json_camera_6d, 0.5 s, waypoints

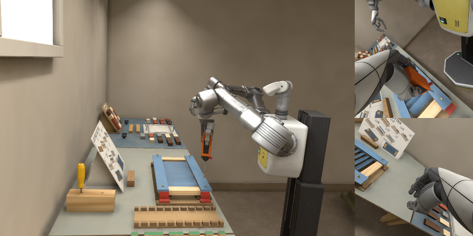R 130 -29 2029, -6 98 18, -99 -4 -14, 18, tips 16 34 134, 26 68 135, 7 68 135, -11 43 71. L 141 111 1411, -6 99 15, -16 14 -98, 36, tips 14 -24 134, 25 -75 135, 7 -76 135, -11 -73 131. Base. Camera 1475, 6 -98 -18
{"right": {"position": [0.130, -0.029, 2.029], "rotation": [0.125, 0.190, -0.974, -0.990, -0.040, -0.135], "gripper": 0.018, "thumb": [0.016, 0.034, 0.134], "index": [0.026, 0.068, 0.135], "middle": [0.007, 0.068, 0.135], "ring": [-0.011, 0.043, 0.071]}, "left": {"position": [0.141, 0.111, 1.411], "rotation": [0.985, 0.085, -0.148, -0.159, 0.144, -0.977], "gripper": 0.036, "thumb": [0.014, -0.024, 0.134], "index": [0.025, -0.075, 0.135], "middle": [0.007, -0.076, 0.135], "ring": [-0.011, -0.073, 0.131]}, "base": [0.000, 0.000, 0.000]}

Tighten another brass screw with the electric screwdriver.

{"right": {"position": [0.130, -0.029, 2.030], "rotation": [0.126, 0.188, -0.974, -0.990, -0.040, -0.136], "gripper": 0.018, "thumb": [0.016, 0.034, 0.135], "index": [0.026, 0.068, 0.135], "middle": [0.007, 0.068, 0.135], "ring": [-0.011, 0.043, 0.071]}, "left": {"position": [0.119, 0.064, 1.613], "rotation": [0.979, 0.088, -0.184, -0.194, 0.128, -0.973], "gripper": 0.021, "thumb": [0.015, -0.065, 0.118], "index": [0.022, -0.051, 0.127], "middle": [0.006, -0.063, 0.131], "ring": [-0.010, -0.067, 0.130]}, "base": [0.000, 0.000, 0.000]}
